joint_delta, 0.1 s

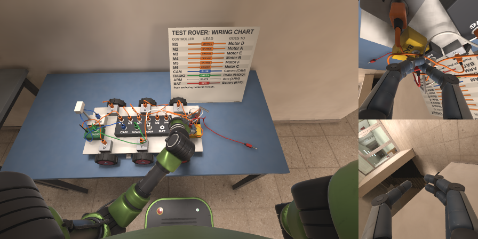R joints 89 15 118 -12 -34 -145, 109 -862 1209, 20 -87 -44, 39 49 -78, 26, tips 0 -22 146, 12 21 147, -12 21 147. L joints -46 -7 118 133 70 93, 468 -57 949, 48 -38 -79, 78 59 19, 0, tips 0 8 142, 12 5 142, -12 -13 146. Torso joints 658. Base. Head -1 60. Camera 99 -4 1647, 50 -1 -87, -3 -100 0

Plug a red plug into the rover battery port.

R500500500500501500501t500500500i500500500m500500500 L499504512503509490500t500477485i500514492m500527486 B500500500
